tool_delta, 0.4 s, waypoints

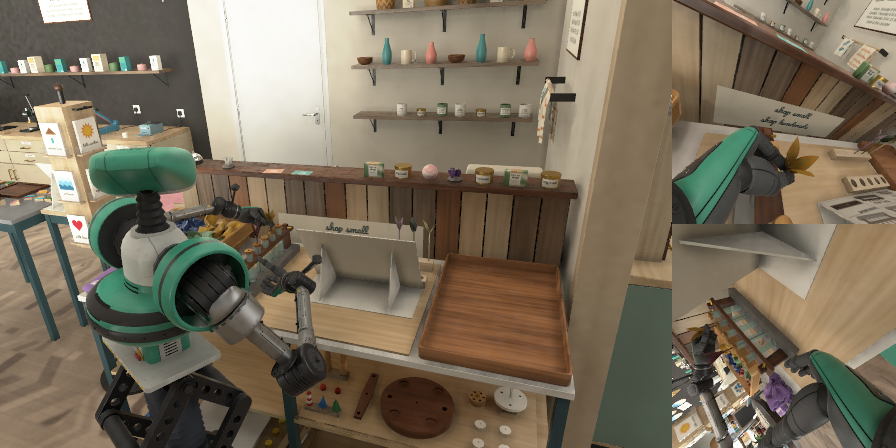R -275 733 1338, -79 -24 56, 4 89 45, 96, tips 15 -12 123, 21 106 124, 4 106 125, -13 107 122, -28 104 102. L -298 726 1704, 80 50 -33, -30 -15 -94, 0, tips 15 -40 125, 17 -51 126, 6 -44 69, -10 -41 61, -21 -40 55. Base. Camera 924, -2 40 92, 100 5 0

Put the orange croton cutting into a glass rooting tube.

R500500500t500500500i500500500m500500500r500500500 L493499503500500500501t501493498i501503499m500500500r500500501l500500500 B500500500
